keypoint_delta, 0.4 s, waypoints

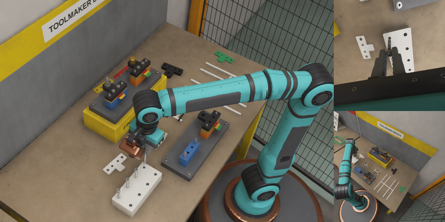R 1 1143 809, 0 100 0, 84 0 -55, 12. Camera 1292, 5 76 65, 100 -7 0

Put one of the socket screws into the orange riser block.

R522472547510500493490500506
